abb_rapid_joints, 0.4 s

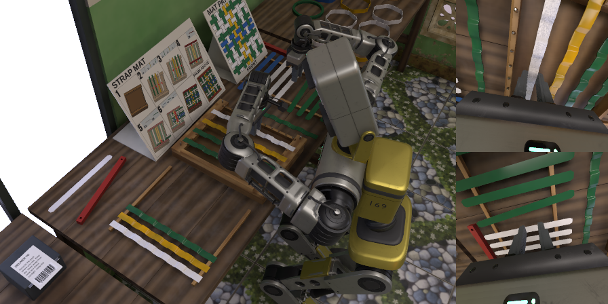R joints 95 101 -76 120 -81 107 -145, 274 -442 87, 0 0 -100, 26 97 0, 25. L joints 102 -16 -91 74 102 -89 75, 348 -167 55, 1 0 -100, 26 97 0, 18. Torso joints 234. Base. Camera 83 900 1206, 21 -62 -76, -95 -32 0
T_ROB_R: MoveAbsJ [95.5,101.4,-76.2,120.2,-81.0,107.0,-145.0], vmax, fine, tool0;
T_ROB_R: g_MoveTo 24.6;
T_ROB_L: MoveAbsJ [101.8,-16.0,-91.1,73.7,101.8,-89.1,74.7], vmax, fine, tool0;
T_ROB_L: g_MoveTo 18.3;
Set_torso [234.0];
Set_base [0.0,0.0,0.0];

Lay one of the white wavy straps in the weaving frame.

T_ROB_L: MoveAbsJ [101.8,-16.0,-91.0,73.7,101.7,-89.2,74.7], vmax, fine, tool0;
T_ROB_L: g_MoveTo 33.3;
